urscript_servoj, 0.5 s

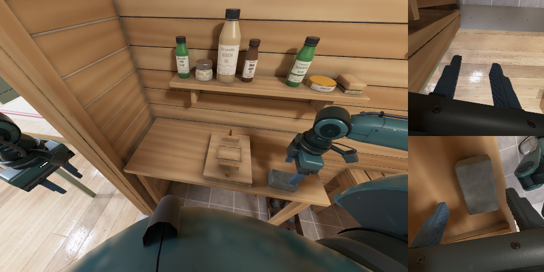R joints 47 92 -62 133 81 -78 -20, 290 -357 93, 0 0 -100, -88 47 0, 77. L joints 105 75 -112 120 -90 82 -78, 373 327 130, 0 0 -100, -84 54 0, 39. Torso joints 306. Base. Head -12 46. Camera 108 -17 515, 68 -15 -72, -21 -98 0
servoj([0.8210, 1.6122, -1.0763, 2.3247, 1.4158, -1.3684, -0.3463]) # right
rq_move(77) # right
servoj([1.8382, 1.3026, -1.9538, 2.1002, -1.5725, 1.4229, -1.3603]) # left
rq_move(165) # left
set_torso([0.306])
set_base([0.000, 0.000, 0.0000])
set_head([-0.2103, 0.8019])

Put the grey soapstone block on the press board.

servoj([0.7638, 1.5995, -1.1264, 2.3029, 1.3399, -1.2926, -0.3405]) # right
